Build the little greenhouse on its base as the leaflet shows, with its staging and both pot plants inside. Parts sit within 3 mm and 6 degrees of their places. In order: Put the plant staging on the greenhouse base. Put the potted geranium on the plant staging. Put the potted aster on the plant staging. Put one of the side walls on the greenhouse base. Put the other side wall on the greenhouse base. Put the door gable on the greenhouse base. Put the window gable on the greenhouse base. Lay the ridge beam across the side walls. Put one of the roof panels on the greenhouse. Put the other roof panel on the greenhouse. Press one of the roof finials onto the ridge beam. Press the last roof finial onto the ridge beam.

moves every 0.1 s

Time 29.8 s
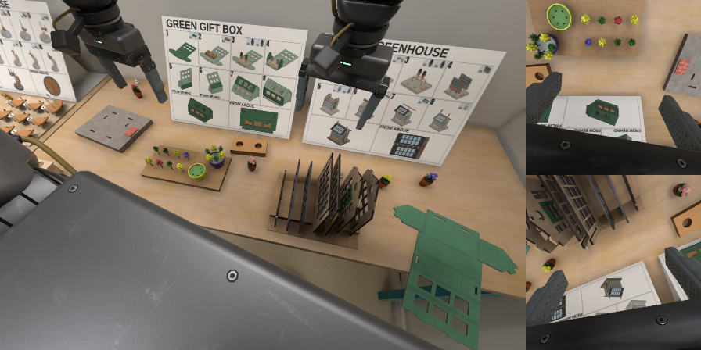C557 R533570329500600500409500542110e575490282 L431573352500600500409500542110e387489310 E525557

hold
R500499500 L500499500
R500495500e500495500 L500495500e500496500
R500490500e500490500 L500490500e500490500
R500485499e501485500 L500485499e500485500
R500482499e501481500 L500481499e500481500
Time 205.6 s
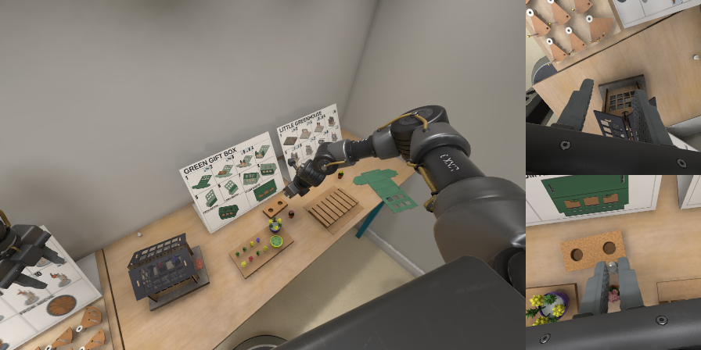C546 R523669387472590532570497571013e588566347 L375628292500600500503500600044e349539242 E480546

R441481455496473500500
R441480455496472501500
R442480456496473502500
R442479457497473503500e466488507
R442480456498473504500
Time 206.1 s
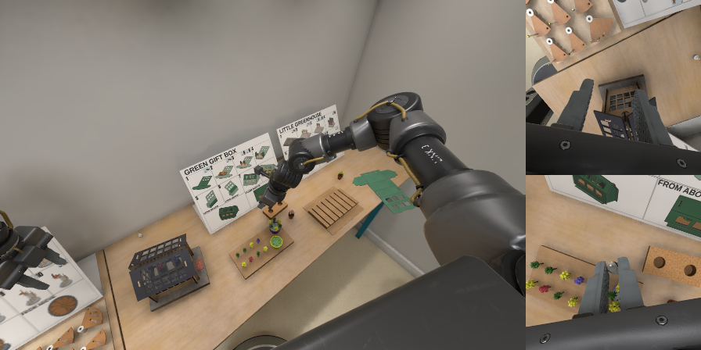C546 R495661365460591511531502595013e573560351 L375629292500600500503500600044e349540242 E480546

R443480456498474505500
R442479455498475506500
R444477456499476507500e461491501
R443475457500477507500
R442474457500478508500
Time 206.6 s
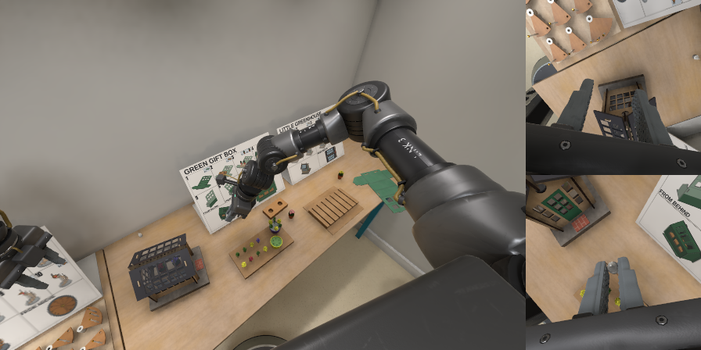C546 R467650344451587491489505599013e554556352 L375629292500600500503500600044e349540242 E480546

R442476456500480508500
R443478455500482508500
R446481457500484507500
R455488464500487506500
R466497474501491505500
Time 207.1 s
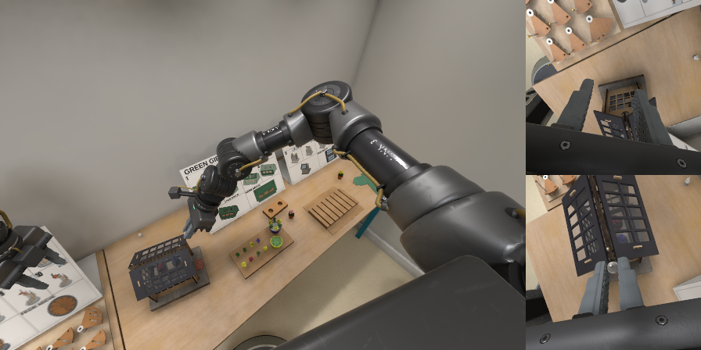C546 R441640324447581475460502592013e534555349 L375629292500600500503500600044e349540242 E480546

R481508486e481508494
R493515496
R500513501
hold
hold
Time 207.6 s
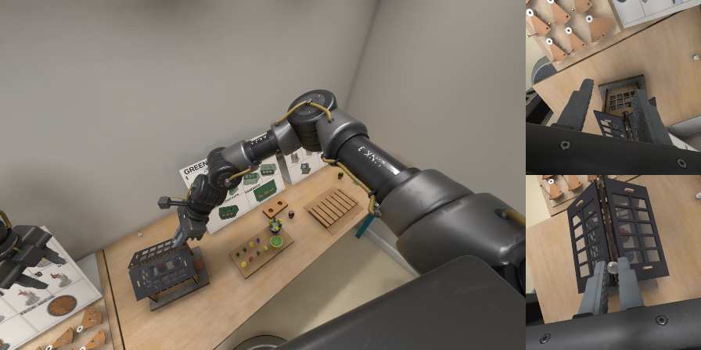C546 R436644320445580474457500590013e528558347 L375629292500600500503500600044e349540241 E480546

hold
hold
R501503499
R501505499
R501505499
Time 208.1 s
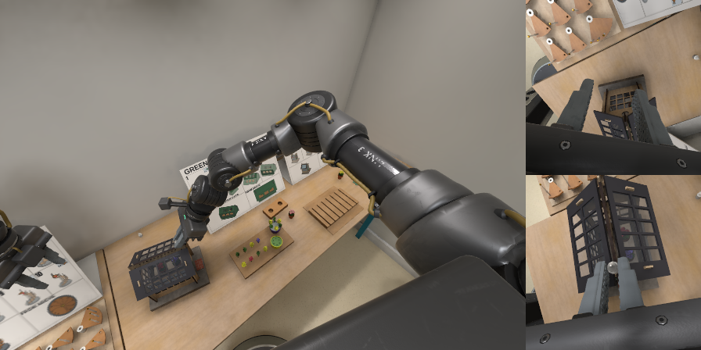C546 R436645320445580474457500590013e528559347 L375629292500600500503500600044e349540242 E480546

hold
hold
hold
R500499501
R500499502
hold
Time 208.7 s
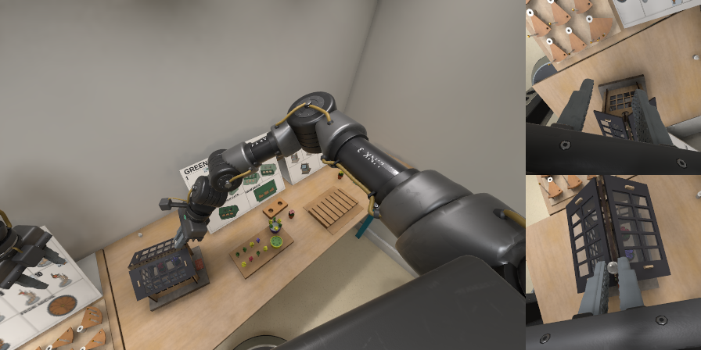C546 R436646320445580474457500590013e528559347 L375629292500600500503500600044e349540242 E480546

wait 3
R501500500
R501503500
R501506500
R500506500
R500503500
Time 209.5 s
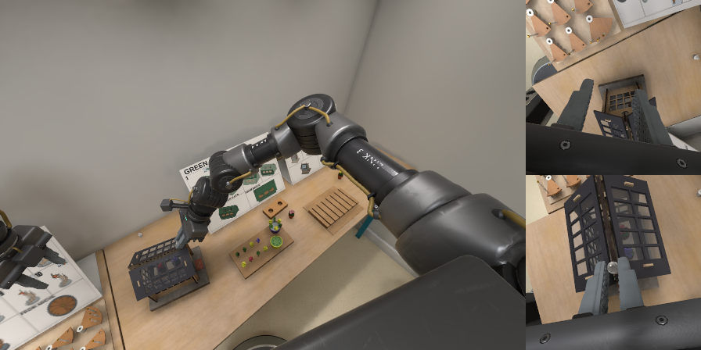C546 R436648320445580474457500590013e528561347 L375629292500600500503500600044e349540242 E480546

hold
hold
R501502500
R501504500
R500506501
R500506501
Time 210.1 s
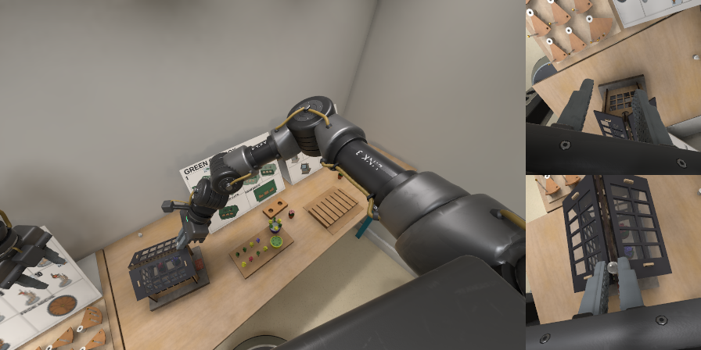C546 R436649320445580474457500590013e528562346 L375629292500600500503500600044e349540242 E480546

R500505500
hold
hold
hold
R501502501500500499514
